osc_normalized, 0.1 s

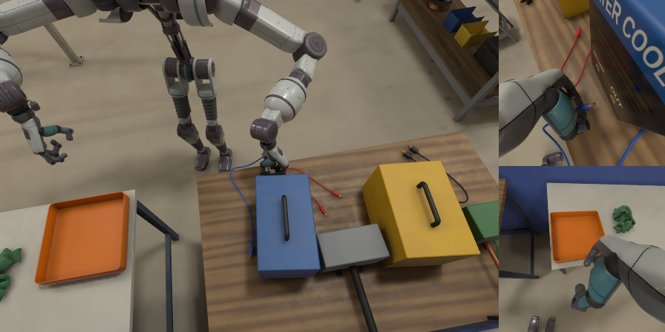R 589 -265 285, -32 34 -88, 89 -22 -41, 30, tips 24 23 134, 24 93 136, 9 54 93. L 513 506 49, 32 -37 -87, 16 -88 44, 2, tips 26 -41 133, 27 -71 136, 9 -56 78. Base. Camera 1042 559 1148, -46 -12 -88, -14 99 -6

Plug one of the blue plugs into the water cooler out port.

[0.000, 0.000, 0.000, 0.000, 0.000, 0.000, 0.49, 0.000, 0.000, 0.000, 0.000, 0.000, 0.000, 0.000, 0.000, 0.000, 0.042, 0.001, 0.001, -0.016, -0.004, -0.018, 1.00, -0.003, -0.013, -0.003, 0.005, 0.014, -0.009, 0.000, 0.000, 0.000, 0.000, 0.000, 0.000]
